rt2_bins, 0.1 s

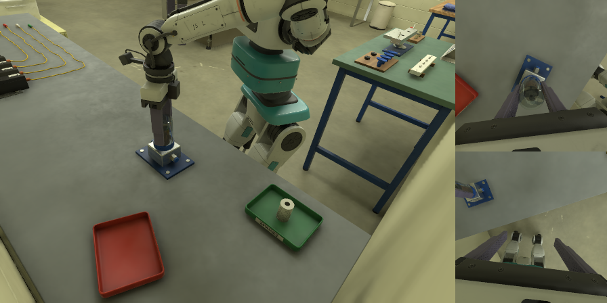R 372 -13 1103, 0 0 -100, 0 -100 0, 128. L 485 294 940, 0 0 -100, -51 -86 0, 54. Base. Camera 589 918 1417, -33 -69 -64, -93 36 10

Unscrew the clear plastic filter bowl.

0 128 128 128 128 128 128 0 128 128 128 128 128 174 172 128 128 128
